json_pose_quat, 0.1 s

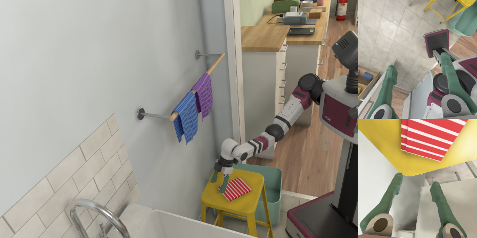R 647 -134 737, 40 4 -92, -9 100 1, 66. L 270 289 1143, 0 0 -100, 0 -100 0, 100. Camera 1024 827 1799, -21 -82 -54, -93 34 -15
{"right": {"position": [0.647, -0.134, 0.737], "rotation": [0.204, -0.042, 0.978, 0.013], "gripper": 0.066}, "left": {"position": [0.270, 0.289, 1.143], "rotation": [0.001, 1.000, 0.000, 0.000], "gripper": 0.100}}

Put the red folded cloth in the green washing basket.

{"right": {"position": [0.647, -0.133, 0.726]}}
